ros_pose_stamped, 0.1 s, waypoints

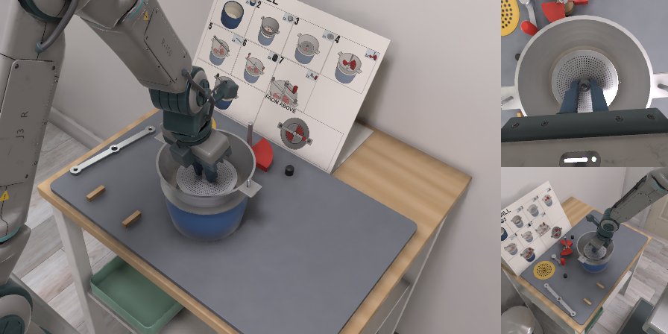R 515 59 132, 25 0 -97, 0 -100 0, 18. Base. Camera -14 -419 857, 58 41 -71, 62 -78 5
pose: {position: {x: 0.5152, y: 0.0586, z: 0.1322}, orientation: {x: -0.992, y: 0.000, z: -0.129, w: 0.002}}
gripper: {position: 0.0177}
base: {forward: 0.0000, left: 0.0000, turn_left: 0.000}

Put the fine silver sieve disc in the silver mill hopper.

pose: {position: {x: 0.5150, y: 0.0587, z: 0.1320}, orientation: {x: -0.992, y: -0.001, z: -0.130, w: -0.004}}
gripper: {position: 0.0005}
base: {forward: 0.0004, left: 0.0000, turn_left: 0.000}
